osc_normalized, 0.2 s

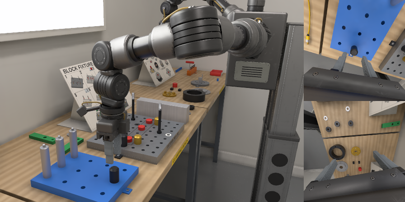R 469 -331 312, 0 0 -100, 100 3 0, 110. L 419 560 112, -1 0 -100, 0 -100 0, 46. Base. Camera 131 1215 514, 25 -92 -32, -96 -27 3

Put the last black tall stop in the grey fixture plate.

[0.000, 0.000, 0.000, 0.000, 0.000, 0.000, -1.00, -0.003, 0.004, -0.010, -0.001, -0.011, -0.002, 0.17, 0.000, 0.000, 0.000]
